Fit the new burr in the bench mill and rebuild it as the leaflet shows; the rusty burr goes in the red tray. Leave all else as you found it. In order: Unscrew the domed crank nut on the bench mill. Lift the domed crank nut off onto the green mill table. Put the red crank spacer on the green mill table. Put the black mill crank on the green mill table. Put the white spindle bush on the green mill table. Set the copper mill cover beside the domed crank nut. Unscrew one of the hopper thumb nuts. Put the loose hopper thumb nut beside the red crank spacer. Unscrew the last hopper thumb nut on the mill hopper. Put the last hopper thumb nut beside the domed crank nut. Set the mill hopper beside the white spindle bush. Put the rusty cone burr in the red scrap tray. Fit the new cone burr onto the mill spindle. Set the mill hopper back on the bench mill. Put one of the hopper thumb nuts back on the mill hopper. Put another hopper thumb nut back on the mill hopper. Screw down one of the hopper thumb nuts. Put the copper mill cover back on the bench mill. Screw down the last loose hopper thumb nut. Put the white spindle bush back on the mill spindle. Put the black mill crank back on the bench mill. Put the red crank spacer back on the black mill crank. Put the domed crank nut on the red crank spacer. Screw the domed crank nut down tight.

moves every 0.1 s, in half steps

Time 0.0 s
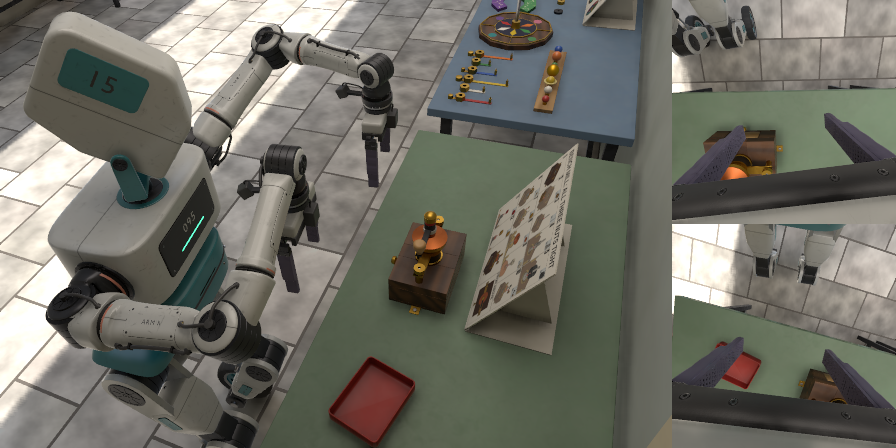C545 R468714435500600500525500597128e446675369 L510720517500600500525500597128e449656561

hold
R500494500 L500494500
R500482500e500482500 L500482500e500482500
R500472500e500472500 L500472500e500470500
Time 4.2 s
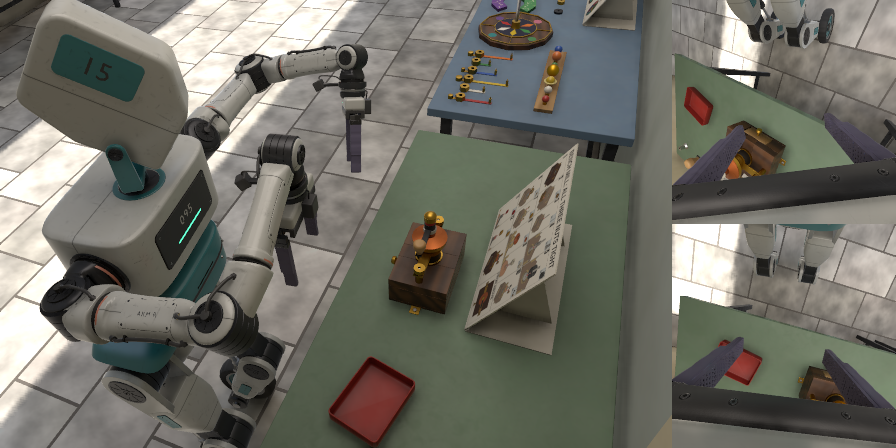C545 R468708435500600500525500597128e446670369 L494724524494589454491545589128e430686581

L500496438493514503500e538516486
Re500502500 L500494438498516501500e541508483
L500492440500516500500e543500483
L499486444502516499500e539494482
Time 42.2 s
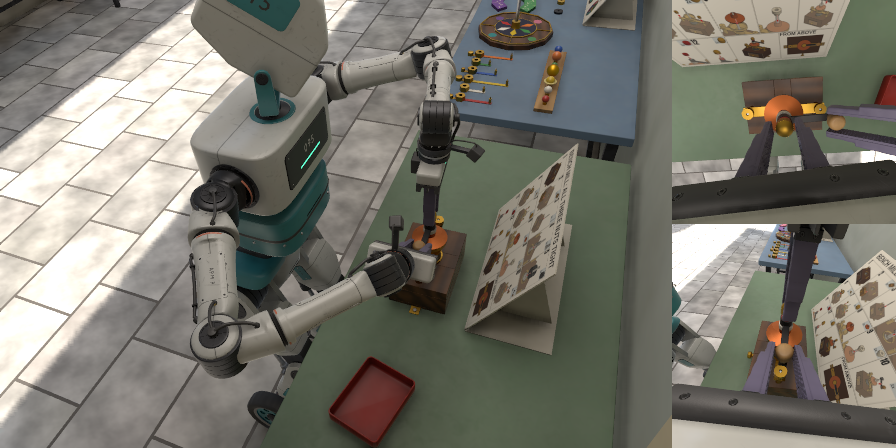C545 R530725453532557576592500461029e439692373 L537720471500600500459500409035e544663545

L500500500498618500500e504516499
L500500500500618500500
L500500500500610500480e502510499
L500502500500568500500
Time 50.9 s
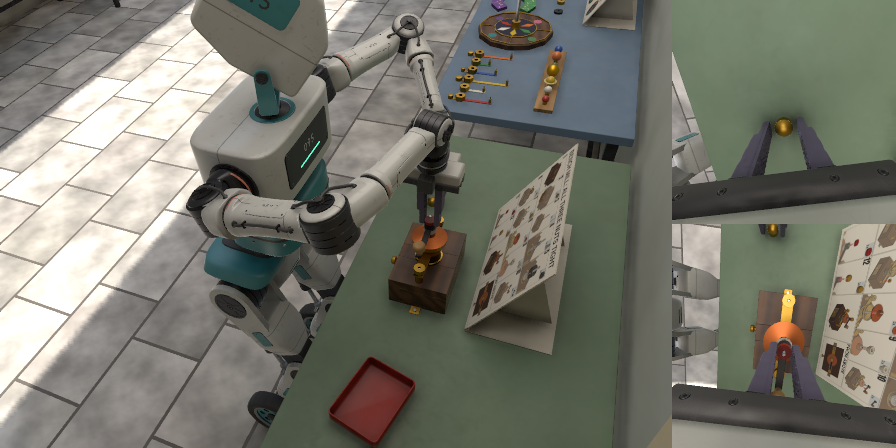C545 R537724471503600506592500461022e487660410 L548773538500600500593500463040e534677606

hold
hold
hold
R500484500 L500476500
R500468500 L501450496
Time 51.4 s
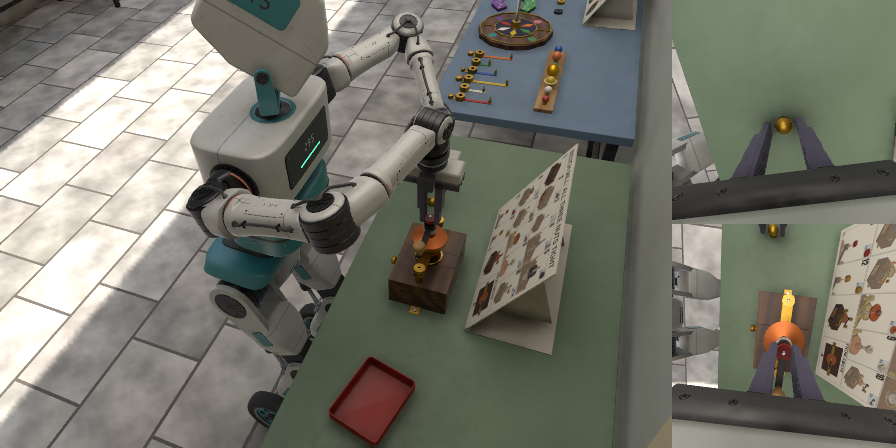C545 R537721471503600506592500461021e486659410 L548769538500600500593500463040e534677607

R497452497 L498432483
R493446488 L494424466502500500504
R475462465500498502500 L491426442502502499500e524458450
R456486444498498501500 L487432423502502499500e531450429
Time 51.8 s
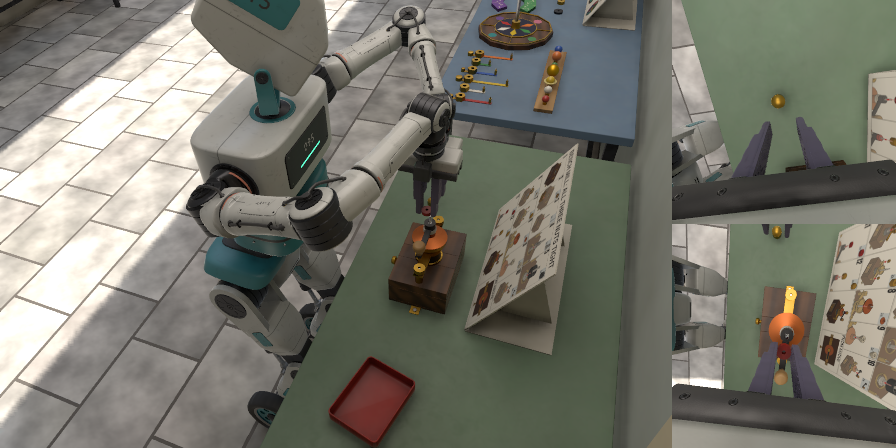C545 R533712466503600506592500462021e483655408 L546753528501600500592500462041e536670602

R443504427498500501500 L486434412e530450417
R437514419495500503500 L486434412502500500500
R437530419e437514436 L486434412502500500500
R441548427495498503500 L486434412502502500500
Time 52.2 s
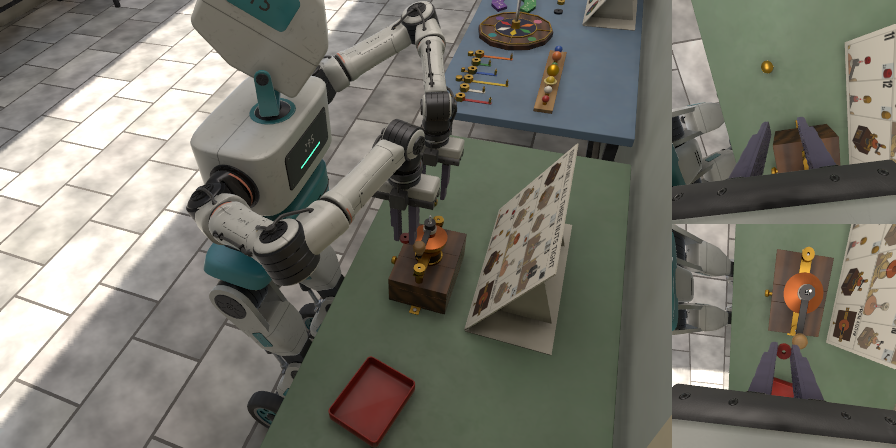C545 R520717449502600503592499462021e470658393 L543738509501600503592500462044e541659584

R451568439 L486436412502502499500
R462584450497500503500 L487436415e498460413
R469592458 L487434415e492460414
R472596463 L488436413502500499500
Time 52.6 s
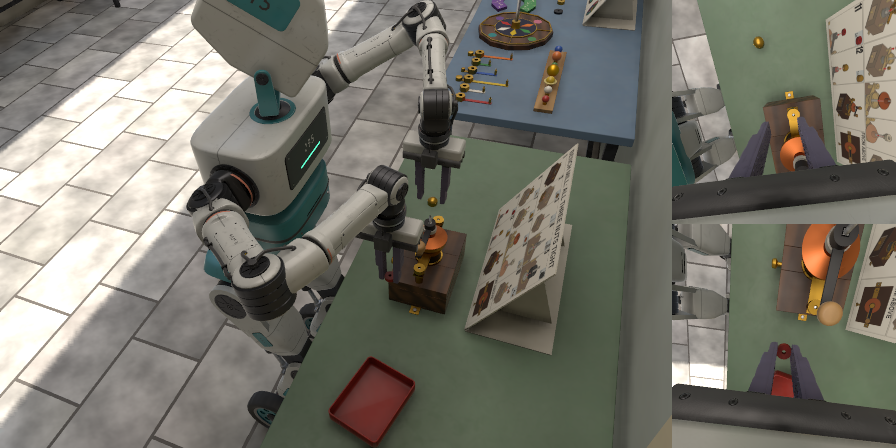C545 R511736438500600502593500462021e461666383 L540724490502600504592500461044e541651564

R471596464498498500500 L486444410
R473596465 L486452412
R476594470 L488470427500502498500e480488428
R477590474498500501500 L492490449e482494444
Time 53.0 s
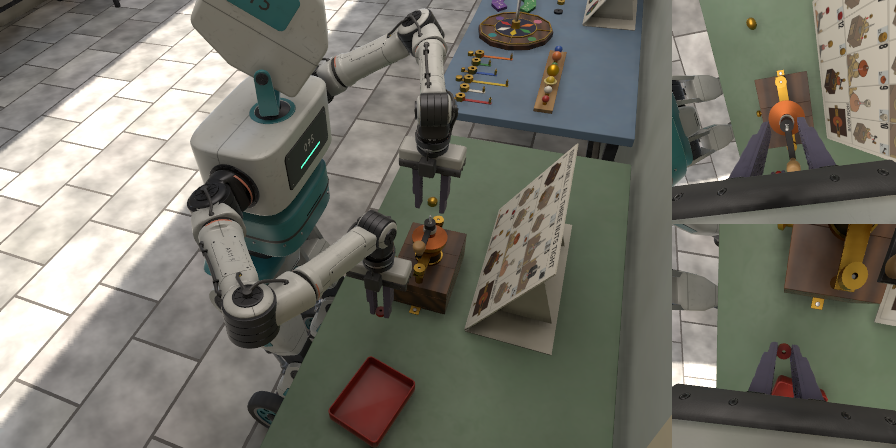C545 R506757431500600501593500463021e454677378 L537715472503600506592500461044e537647545

R486572482e491526494 L496500472500500500500
R496550493e499516498
R500524498
hold
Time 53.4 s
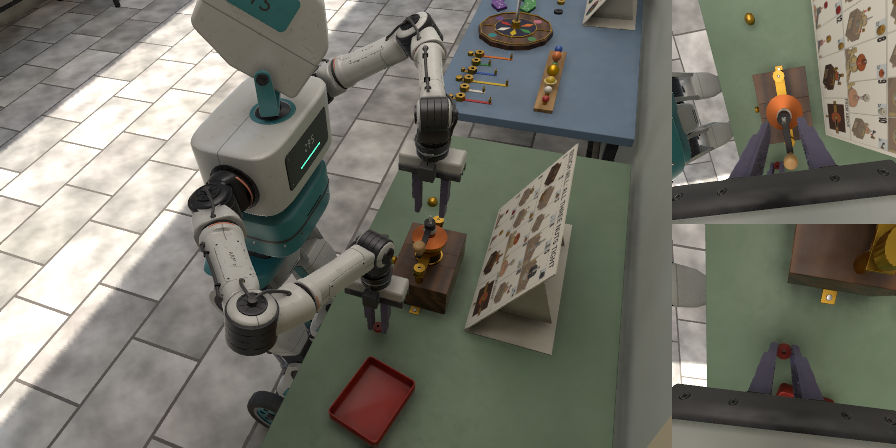C545 R504766430500600500593500463021e453682377 L537715470502600506592500461044e536647541

R500500500
hold
R500502500 L500502500
R500516500 L501518502500498500500
R500530500 L501538504500496500500
R500530500 L501546502
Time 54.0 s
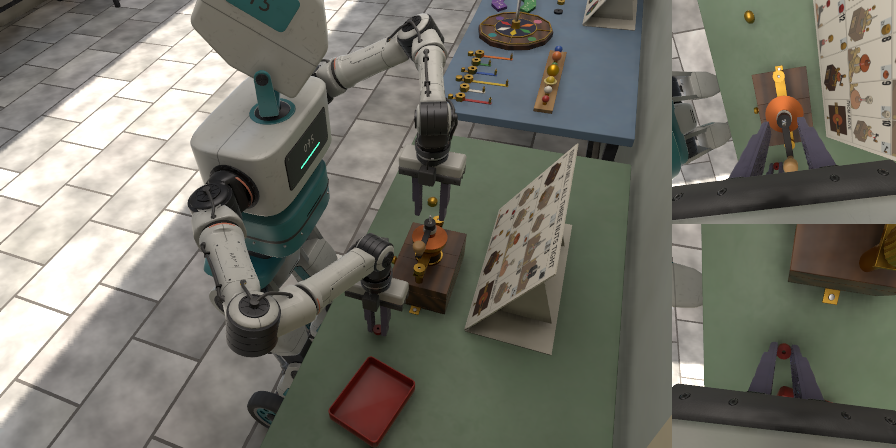C545 R504770430500600500593500463021e454683378 L537719471502600506593500462044e537649542

R500522500 L500542502
L500534500
L500524500e502502499
L500512500e499496498
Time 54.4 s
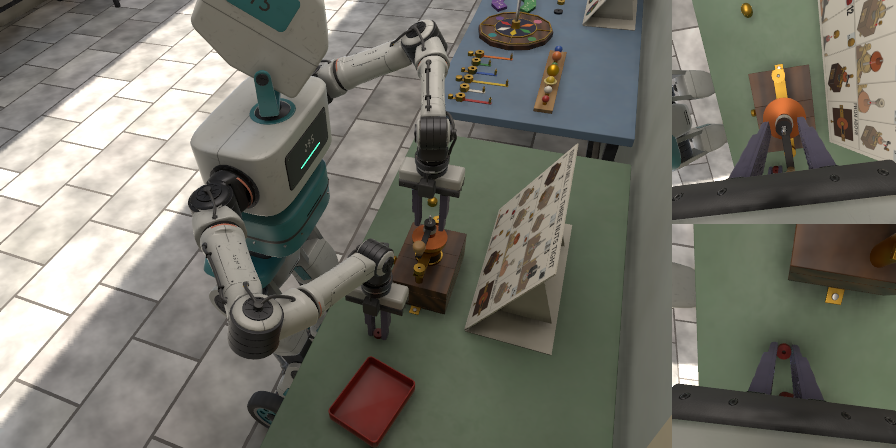C545 R504772430500600500593500463021e454684378 L537727471502600506593500462044e539651542

Le500498500
hold
R500500500500500500517 L500500500500500500470
hold
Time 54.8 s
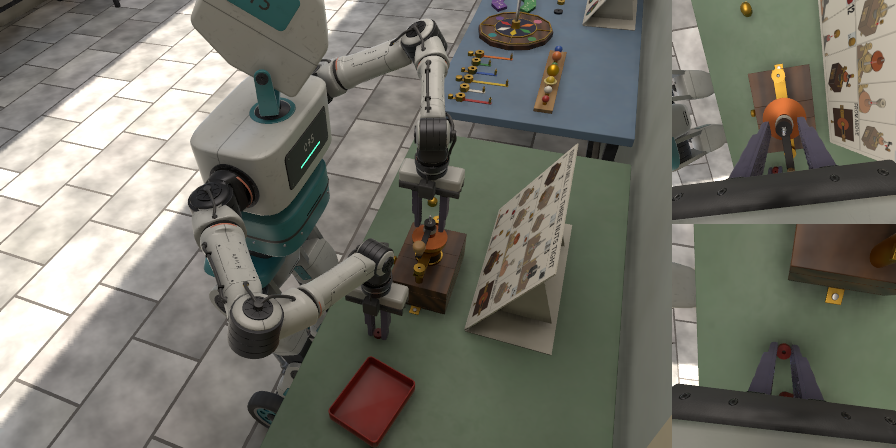C545 R504773430500600500593500463021e454684378 L537727471502600506593500462044e539651542

hold
hold
hold
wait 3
L500486500
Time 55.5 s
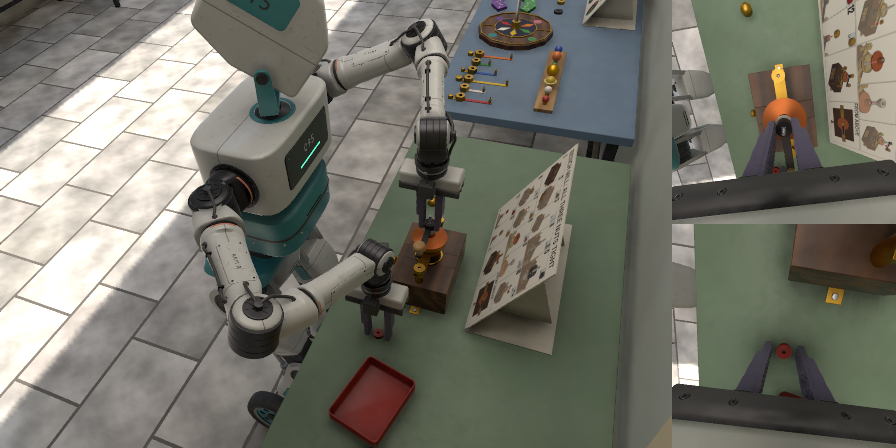C545 R504773430500600500593500463038e454684378 L537727471502600506593500462024e539651541

R500496500 L500468500
R500476502 L500444500
R503454505 L501434502
R513434515 L507438514
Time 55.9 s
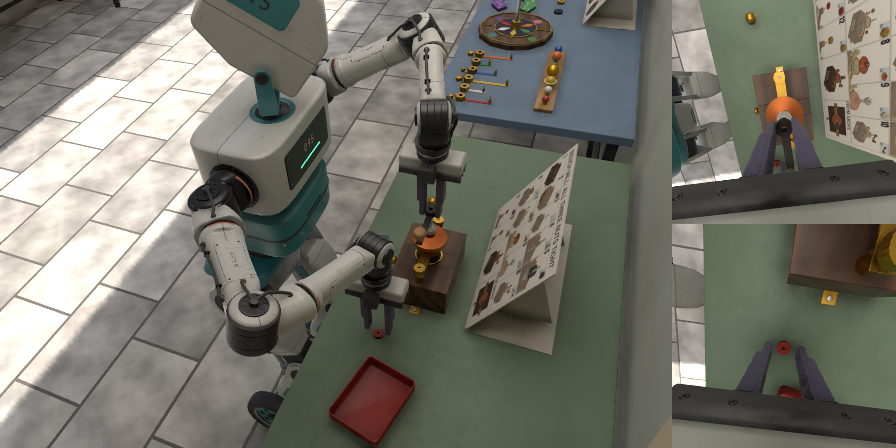C545 R505766430500600500593500463038e454682378 L537715471502600506593500462024e537648542

R524420528500500500509 L515452532e496480534
R535414543 L531478561498500501500e506490563
R539414552 L542500582498500501500e514504588
R542416555 L546514591496500501500e517516594
